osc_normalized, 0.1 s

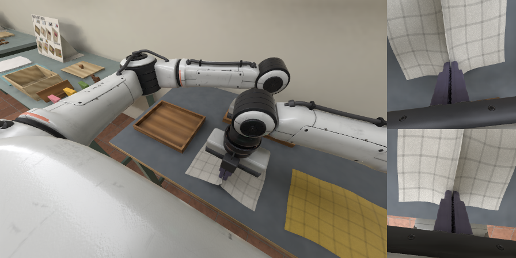R 318 28 50, 0 0 -100, -4 -100 0, 2. L 456 21 50, 1 0 -100, 5 100 0, 2. Base. Camera 138 37 452, 56 31 -76, 48 -88 0

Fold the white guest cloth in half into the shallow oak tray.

[0.001, 0.002, 0.056, 0.000, 0.000, 0.000, 1.00, -0.003, -0.002, 0.055, 0.000, 0.000, 0.000, 1.00, 0.000, 0.000, 0.000]
